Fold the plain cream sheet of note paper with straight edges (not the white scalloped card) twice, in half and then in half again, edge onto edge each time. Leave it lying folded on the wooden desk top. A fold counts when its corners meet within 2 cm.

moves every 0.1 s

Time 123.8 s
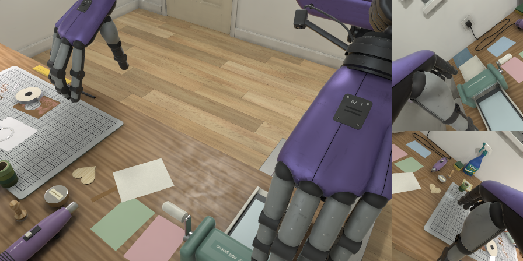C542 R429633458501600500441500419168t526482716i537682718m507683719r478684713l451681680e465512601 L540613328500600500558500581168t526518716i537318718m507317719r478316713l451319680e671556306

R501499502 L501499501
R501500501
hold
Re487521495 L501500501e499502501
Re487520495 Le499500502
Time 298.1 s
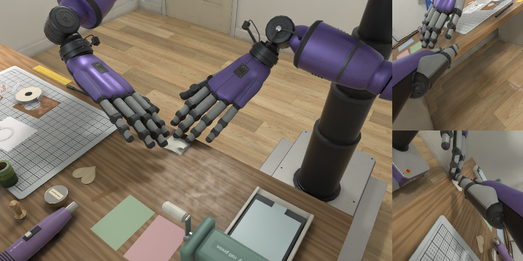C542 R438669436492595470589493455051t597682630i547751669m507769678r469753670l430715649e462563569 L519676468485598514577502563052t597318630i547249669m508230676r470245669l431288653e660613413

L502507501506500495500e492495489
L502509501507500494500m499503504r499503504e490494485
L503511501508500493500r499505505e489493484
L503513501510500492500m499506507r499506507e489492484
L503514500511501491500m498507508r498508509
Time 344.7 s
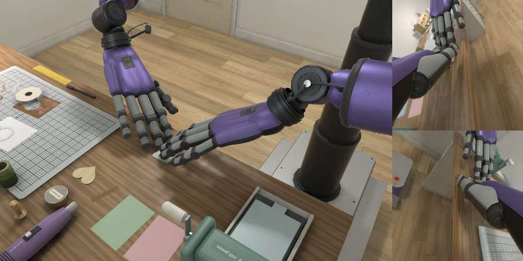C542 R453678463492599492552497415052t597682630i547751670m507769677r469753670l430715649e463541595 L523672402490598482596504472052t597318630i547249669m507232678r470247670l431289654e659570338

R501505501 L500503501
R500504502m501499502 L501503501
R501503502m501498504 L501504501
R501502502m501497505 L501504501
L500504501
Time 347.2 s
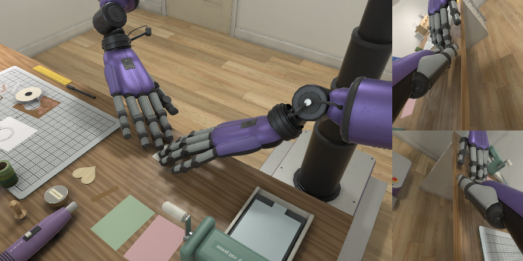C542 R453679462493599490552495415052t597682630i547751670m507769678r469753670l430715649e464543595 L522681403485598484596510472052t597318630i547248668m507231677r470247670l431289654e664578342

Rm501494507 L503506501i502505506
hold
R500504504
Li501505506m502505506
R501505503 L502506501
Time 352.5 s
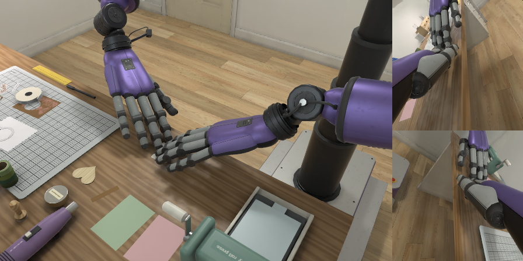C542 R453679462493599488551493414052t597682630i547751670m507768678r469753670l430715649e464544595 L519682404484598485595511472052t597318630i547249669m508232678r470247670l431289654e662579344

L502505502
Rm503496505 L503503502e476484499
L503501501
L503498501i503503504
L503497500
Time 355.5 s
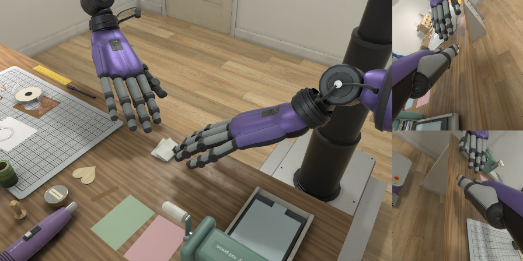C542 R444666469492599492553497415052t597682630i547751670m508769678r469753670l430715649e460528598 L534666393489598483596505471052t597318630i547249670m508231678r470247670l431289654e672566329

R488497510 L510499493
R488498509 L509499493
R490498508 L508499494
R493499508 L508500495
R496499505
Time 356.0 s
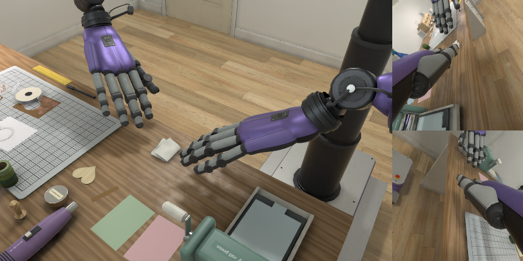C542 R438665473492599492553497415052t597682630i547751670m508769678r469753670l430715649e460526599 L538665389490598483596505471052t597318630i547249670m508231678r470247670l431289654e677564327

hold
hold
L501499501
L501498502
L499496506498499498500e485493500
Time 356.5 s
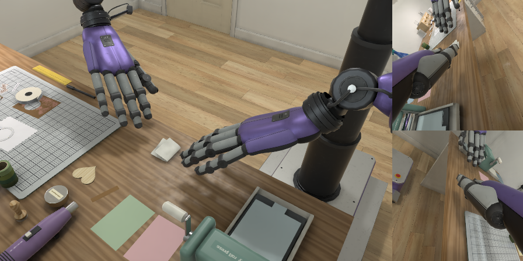C542 R437665473492599493553498415052t597682630i547751670m508769678r469753670l430715649e460526599 L538665389490598483596505471052t597318630i547249670m508231678r470247670l431289654e677564327

L497493510497498496500
L495489513496497495500
L494488514495497494500
L493489516495498494500
L492491517495498493500
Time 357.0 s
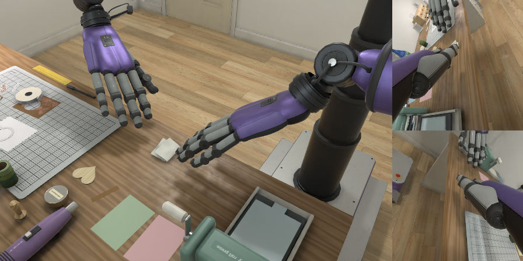C542 R438665473492599493552498415052t597682630i547751670m508769678r469753670l430715649e460526599 L536661394499597476597495477052t597318630i547249670m508231678r470247670l431289654e663562330

L491493516496497494500
L491493515496498495500
L492494514496498495500
L491495513496498496500e473494513
L491497513497499497500
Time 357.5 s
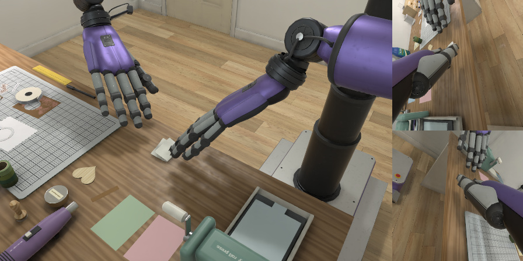C542 R438665473492599493552498415052t597682630i547751670m508769678r469753670l430715649e460526599 L532658401511595470597483483052t597318630i547249670m508231678r470247670l432289654e646560338

L491498512
L492499510499500500500
L492499508
L493502507500500500500
L493505506
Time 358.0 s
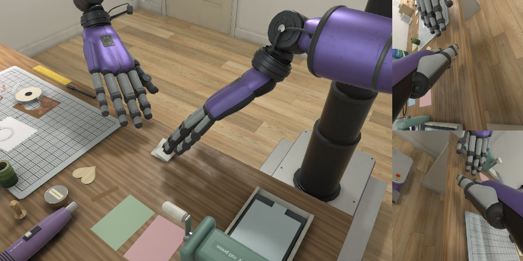C542 R438665473492599493552498415052t597682630i547751670m508769678r469753670l430715649e460526599 L527658406514594468597480484052t597318630i547249670m508231678r470247670l431289654e638560344

L494507505500500501500
L495507503
L498507503
L500506502
L500505501
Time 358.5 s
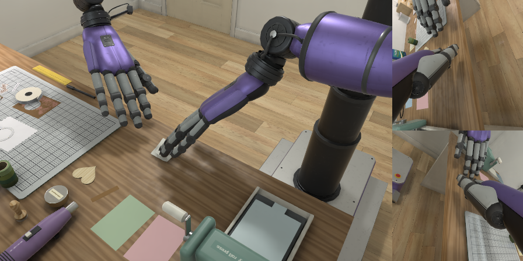C542 R437665473492599493552498415052t597682630i547751670m508769678r469753670l430715649e460526599 L525662407514594468597480484052t597318630i547249670m508231678r470247670l432289654e637562347

L500505500e501500499
L501505501
L501505501
L500504501
L500504501
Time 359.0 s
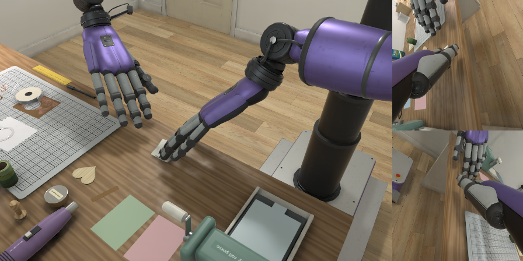C542 R438665473492599493552498415052t597682630i547751670m508769678r469753670l430715649e460526599 L525665407514594468597480484052t597318630i547249670m508231678r470247670l431289654e637563347

L501505502
L502505502
L502506501
L502507500
L501508500
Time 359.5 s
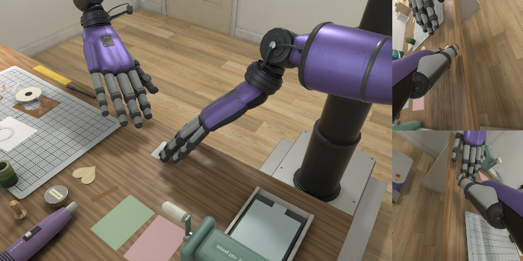C542 R438665473492599493552498415052t597682630i547751670m508769678r469753670l430715649e460526599 L525668407513594468597481484052t597318630i546249669m507231677r470247670l431289654e638565348

R501499502 L501508500
L501508500m501502501
L502507500m501502502
L502506500
Lm502502503
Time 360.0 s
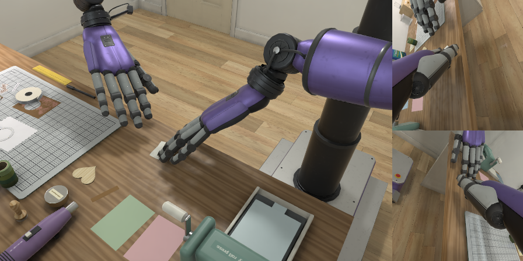C542 R438665473492599493552498415052t597682630i547751670m508769678r469753670l430715649e460526599 L524670408510595469597485484053t597318630i546248668m506230677r470247670l431289654e640567348

L503505499i502502502m502503503
hold
Li502502503m503503503
Lm503503504
R500499501 Li502503504
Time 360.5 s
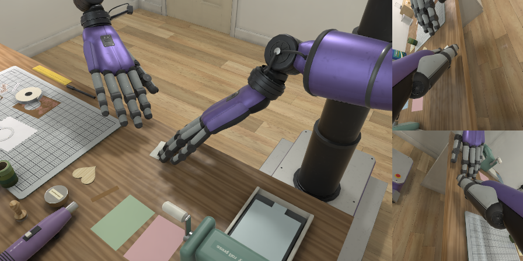C542 R438665473492599493552498415052t597682630i547751670m508769678r469753670l430715649e460526599 L524670407509595469598485484053t597318630i547248668m507231677r470247670l431289654e641567348

R499499496499498501500 Lm502504505
R498500491498497501500 Lm502504505
R498501487497496502500e501531486 Li501504503
R498502486497496502500 Li501504503
R500504484497496502500
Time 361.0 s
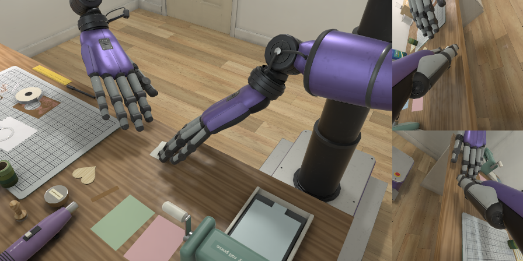C542 R436666467490599489558496418052t597682630i547751670m508769678r469753670l430715649e461533596 L524670407509595469598486484052t597318630i547249669m508231678r470247670l431289654e641567348

R501506484497496502500 Lm502504504
R502507485497497502500 Li501502503
R503507487497498502500
R504508489498499502500
R506509492 Li501502503
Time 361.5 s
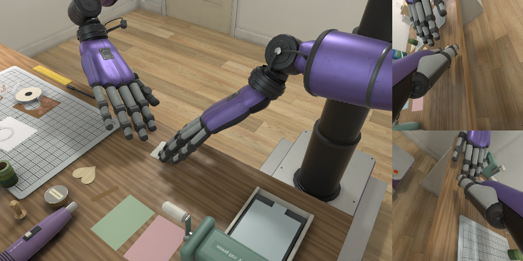C542 R437670458489598485563495422052t597682630i547751670m508769678r469753670l430715649e462544592 L524670407509595469598486484052t597318630i547249669m508232678r470247670l431289654e641567348

R507510494499500501500
R507509496
R507509498 Lm502503504
R505508499
R504507500
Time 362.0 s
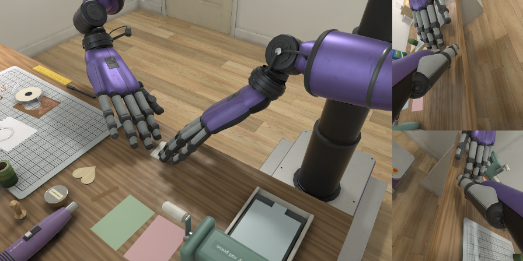C542 R440675456488598485563495422052t597682630i547751670m508769678r469753670l430715649e463549590 L524670407509595469598486484052t597318630i547249670m508232678r470247670l431289654e641567347

R503506500
R502505501
R501506501
R500506502
R501506502
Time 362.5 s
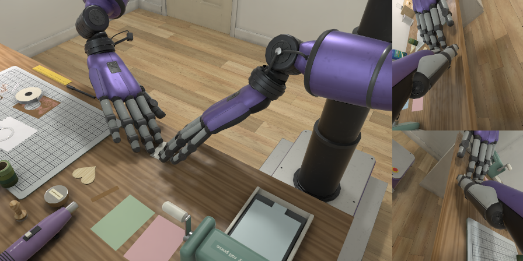C542 R441679455488598484563495422052t597682630i547751670m508769678r469753670l430715649e464551589 L524670407509595469598486484051t597318630i547249670m508232679r470247670l431289654e641567347

R501506501 Li501502502
R501507501500500500500i500500499m500499501
R501507501 L502505500
R501507502i500499501
R501506502m501498502 L503505500
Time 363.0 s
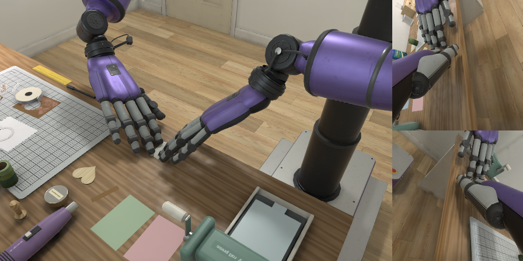C542 R441681455490598481563491423053t597682630i547753667m507770676r469753670l430715649e466555589 L524670408508595469598486484051t597318630i547249670m508232679r470247670l431289654e641567348

Ri500498503m501497503 Lm502503503
Ri500497503m501496504
Ri500497504 L502506500
Ri500496504m501496505
L501506501
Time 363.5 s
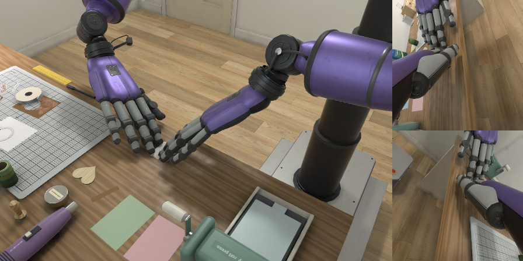C542 R441681455491598480563490423053t597682630i547752668m507769677r469753670l430715649e466555589 L524670408508595469598486484051t597318630i547249670m507232679r470247670l431289654e641567348

Ri500496504m501496505 L500506501m503502503
Rm501496505 L500507501i501501501m503502502
Ri500496505m501496505
L501506501
L500506500m503501502
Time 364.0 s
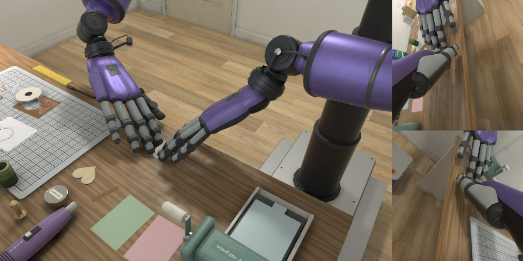C542 R441681455491598480563490423052t597682630i547751669m507769678r469753670l430715649e467555589 L523671408508595470598487484051t597318630i546250670m507232679r470247670l431289654e641568348

Rm501496505
Rm501496505 L500506501
Lm503501501
Rm501496504 Li502500500
Ri501498503m501497503 Lm504501501
L500506500m504501501
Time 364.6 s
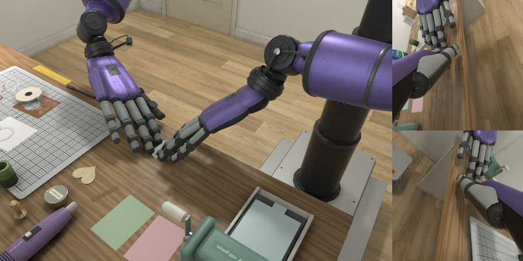C542 R441681455491598480563490423051t597682630i547751670m507768679r469753670l430715649e467555589 L523671409507595470598487484051t597318630i546250670m507232679r470247670l431289654e641568349

Rm501496503
Ri501498502
Ri501499501m501497503 Li502499500m504501500
Li503499500
Ri501498502
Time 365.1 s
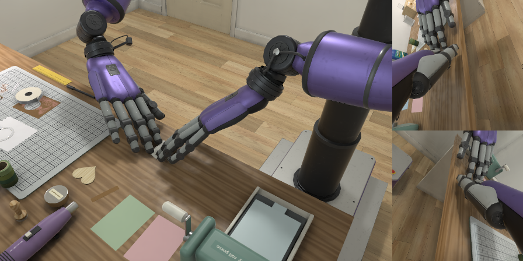C542 R441681455491598480563490423051t597682630i547751670m508767679r469753670l430715649e467555589 L522671408508595470598487484052t597318630i546248669m507232678r470247670l431289654e640568349

Rm501497504 L502505501i503501501
Lm504501502
R502505502i500498502 L502505500i503501500
Rm501498503 L503504500i502502502
R502506502 L504504499i502503502
L505504499e487490503
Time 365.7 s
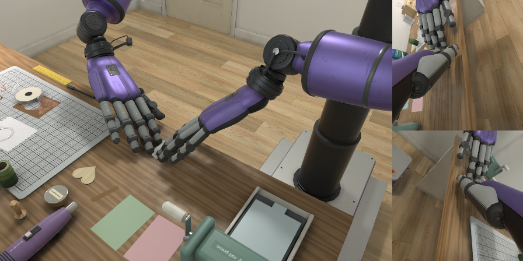C542 R441682455491597479563489423052t597682630i547751669m508768679r469753670l430715649e467556589 L523671408508595469598486485053t597318630i548247667m508231677r470247670l431289654e640568349

Rm501497503 L505504498i501503503m503502503
Rm501498502 L506505498
L506505497i500504504m503503504
Rm501497503 L506504497i500504505m503504505
L506504497i500504506
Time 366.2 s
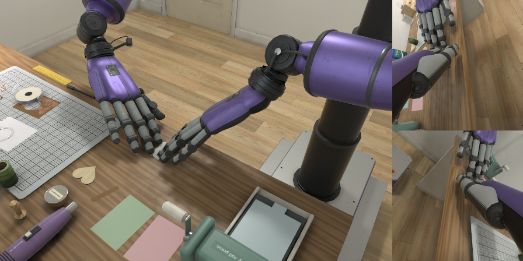C542 R441682455492598480563489423052t597682630i547751669m508768678r469753670l430715649e467556589 L524670407509595469598486484053t597318630i548248667m508230677r470247670l431289654e641567348

Li499504506m503505505
L505504499i499505506m503505506
R502505503 L504504499m503505506
L503502499i499505505
L502499499
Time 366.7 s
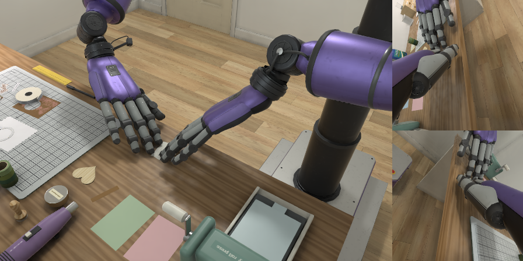C542 R441682455491598480563489423052t597682630i547751669m508768678r469753670l430715649e467556589 L525670407509595469598486484052t597318630i547249670m508231679r470247670l431289654e641566347

Ri501497503 L501497500i499504504m502504504
L500495501
R501502502i501497504 L500493501i499501502
R501500502 L500492500i499500500m501502501
R501497502 L500492501i500498498m500501500
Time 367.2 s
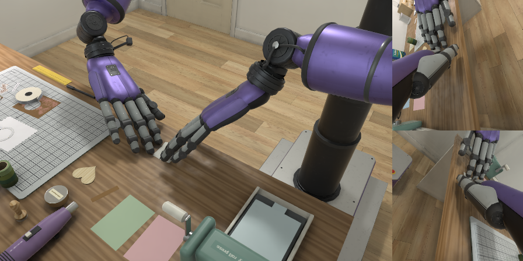C542 R441681455491598480563490423051t597682630i547751669m508768678r469753670l430715649e467555589 L525667407512594468597482484048t597318630i546252673m510235682r470247670l431289654e639564347

R502495502 L500491501i500497497m499498498
R501493503 L501489500i500497497m498496497
R500492503m500499502 L503488499m498497497
R499491503i500499501e494499490 L505489499
R498490503i500501499m500501499 L506491498
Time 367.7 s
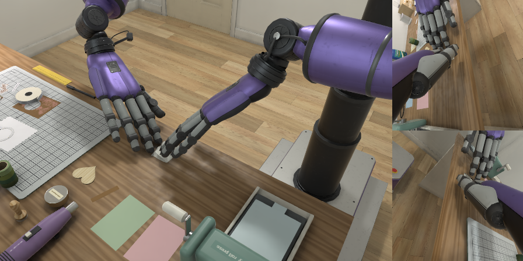C542 R441678456489598484563494422049t597682630i547749673m508766681r469753670l430715649e464551589 L526661407513594468597481484051t597318630i547249670m507232679r470247670l431289654e639562345

R496489504i499502497m499502498 L507491497e502492493
R496490505m499502497 L508491496
R495490505 L509491496
R493489506i500501499 L510492496
R491488507 L510492494
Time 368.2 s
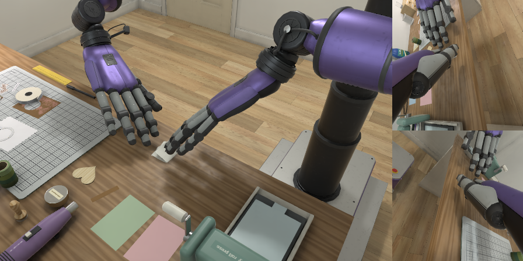C542 R438673457488598483563494422051t597682630i547751669m507768678r469753670l430715649e463546591 L530657404513594468597482484052t597318630i546249670m507232678r470247670l431289654e642559341

R491490508 L510492493
R491491510 L511493493
R490491511 L511494493
R489491512 L512494492
R491492513 L512494493
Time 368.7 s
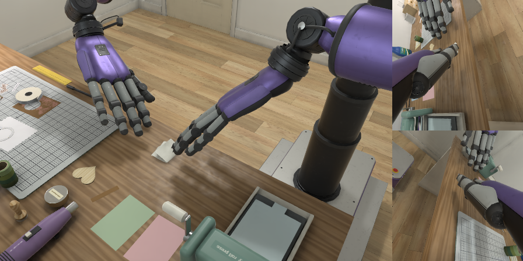C542 R433667462488598483563494423052t597682630i547751669m507768678r469753670l430715649e462541594 L535653400512594468597482483052t597318630i546249670m507232678r470247670l432289654e647557336

R491494514 L511496492e507493491
R491495513 L510498493
R492496512 L509499493
R494497511 L508499494
R497497507 L505499497
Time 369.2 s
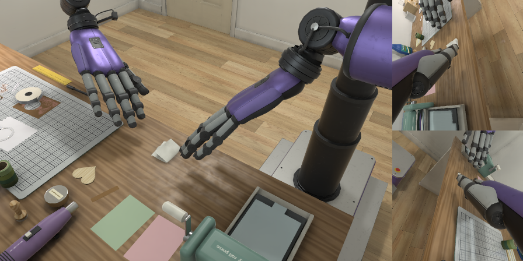C542 R428665467489598483563494423052t597682630i547751669m507768678r469753670l430715649e462536596 L540652396513594468597481484052t597318630i546249670m507232678r470247670l431289654e652556332

L502499500
hold
hold
R504496499500503499500 L504496498
R508492495500506497500 L508491495
